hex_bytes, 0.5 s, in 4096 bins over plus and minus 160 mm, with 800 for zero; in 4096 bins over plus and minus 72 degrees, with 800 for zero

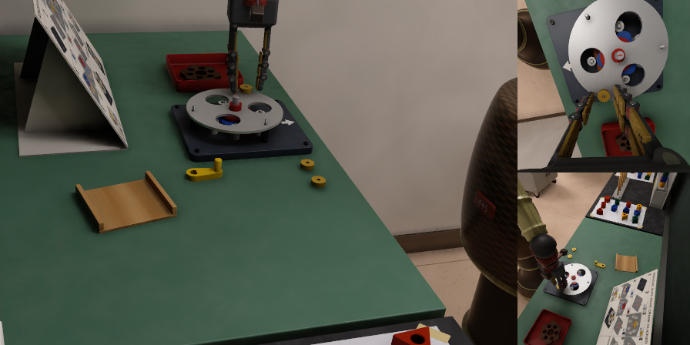R 29 612 1396, 1 100 0, -99 1 -14, 40. Camera 693, 4 51 86, 100 -9 0

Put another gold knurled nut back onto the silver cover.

9F274766E7F88005D7B22
